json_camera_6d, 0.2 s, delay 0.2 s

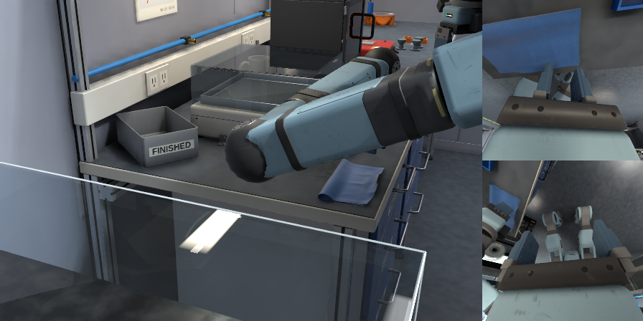R 482 -232 1175, 0 92 39, 93 -14 33, 94. L 288 -35 1172, 0 92 39, 66 -29 69, 32. Camera 499, 0 -92 -39
{"right": {"position": [0.482, -0.232, 1.175], "rotation": [-0.360, -0.366, 0.858, 0.933, -0.144, 0.330], "gripper": 0.094}, "left": {"position": [0.288, -0.035, 1.172], "rotation": [-0.750, -0.256, 0.610, 0.662, -0.294, 0.690], "gripper": 0.032}}

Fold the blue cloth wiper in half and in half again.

{"right": {"position": [0.482, -0.232, 1.175], "rotation": [-0.360, -0.365, 0.858, 0.933, -0.144, 0.330], "gripper": 0.094}, "left": {"position": [0.280, -0.041, 1.182], "rotation": [-0.928, -0.146, 0.341, 0.371, -0.364, 0.854], "gripper": 0.032}}
